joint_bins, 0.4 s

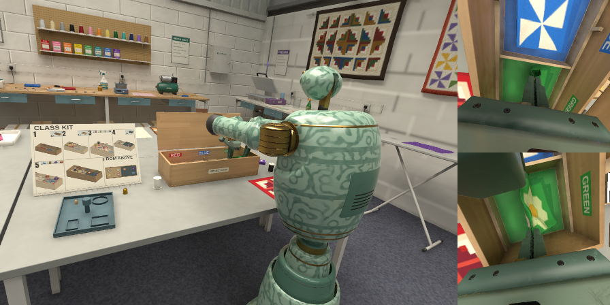R joints 89 19 -85 77 103 -92 -1, 594 -57 893, 17 14 -98, 99 -7 16, 3. L joints 97 13 -98 71 110 -89 -9, 599 50 893, 15 -5 -99, 99 -6 16, 2. Torso joints 282. Base. Camera -520 842 1368, 78 -54 -31, -54 -83 10

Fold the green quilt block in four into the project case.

125 129 128 128 135 126 126 13 125 128 128 128 134 125 128 0 128 128 128 128
